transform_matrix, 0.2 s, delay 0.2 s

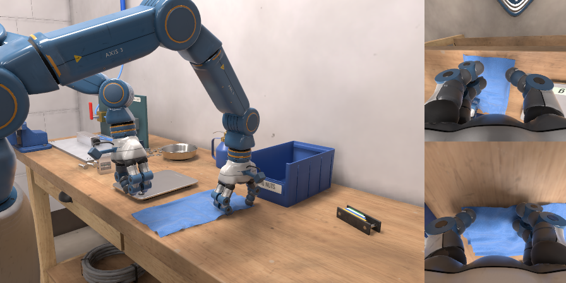R 380 -571 23, 2 3 -100, -58 81 1, 57, tips 0 -40 116, 15 39 117, -15 40 117. L 304 -317 95, -15 -15 -98, 69 69 -21, 30, tips 0 27 116, 15 -26 117, -15 -25 117. Camera -481 -541 385, 97 4 -23, 4 -100 0
right matrix: -0.812 -0.583 0.019 0.380 -0.583 0.812 0.029 -0.571 -0.033 0.013 -0.999 0.023; gripper: 0.057; thumb: 0.000 -0.040 0.116; index: 0.015 0.039 0.117; middle: -0.015 0.040 0.117
left matrix: -0.708 0.691 -0.146 0.304 0.707 0.692 -0.149 -0.317 -0.002 -0.209 -0.978 0.095; gripper: 0.030; thumb: 0.000 0.027 0.116; index: 0.015 -0.026 0.117; middle: -0.015 -0.025 0.117

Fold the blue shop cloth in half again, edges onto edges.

right matrix: -0.812 -0.584 0.018 0.379 -0.583 0.812 0.031 -0.569 -0.033 0.015 -0.999 0.020; gripper: 0.055; thumb: 0.000 -0.037 0.115; index: 0.015 0.037 0.117; middle: -0.015 0.037 0.117
left matrix: -0.708 0.691 -0.147 0.304 0.707 0.692 -0.148 -0.318 -0.001 -0.209 -0.978 0.095
